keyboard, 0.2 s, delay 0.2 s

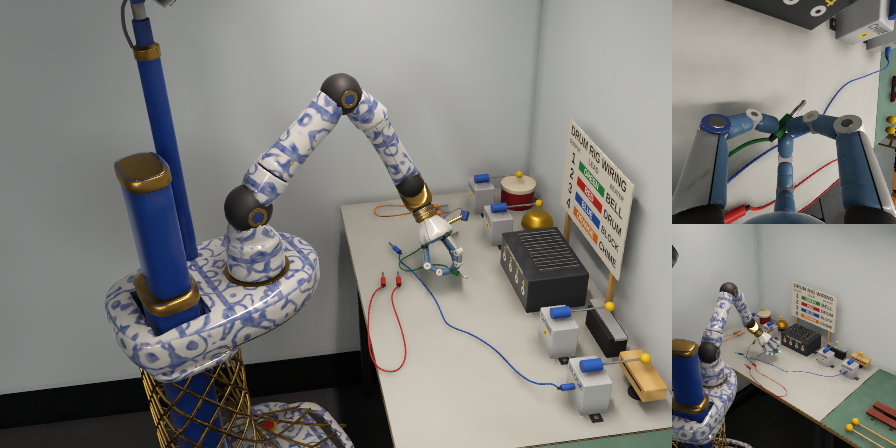R 229 1124 1551, 40 76 -52, -44 -33 -83, 11, tips 0 -15 133, 10 6 132, -12 9 133. Base. Camera 1188, -3 53 85, 100 6 0

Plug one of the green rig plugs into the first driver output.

> d7 f1 w11 q8 x2
